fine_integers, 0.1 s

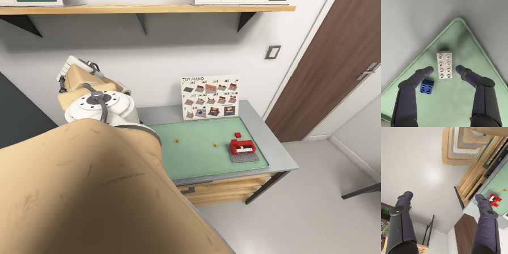R 282 -200 456, 0 0 -100, 0 100 0, 126, tips 0 -74 146, 0 74 147. L 53 715 40, 0 0 -100, 90 43 0, 45, tips 0 31 146, 0 -30 147. Base. Head 58 46. Camera 57 71 651, 37 59 -72, 84 -54 0
28184,-19978,45627,-7,-31391,4,12610,0,-7439,14612,0,7363,14674,5324,71455,4005,-16768,-26559,-25,4530,0,3141,14606,0,-3050,14699,0,0,0,10062,8000

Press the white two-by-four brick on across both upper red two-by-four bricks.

28206,-19956,45626,-6,-31387,5,12610,0,-7436,14613,0,7360,14675,5412,71422,2840,-16769,-26563,-61,4541,0,3149,14604,0,-3056,14692,-3,3,-1,10056,7998
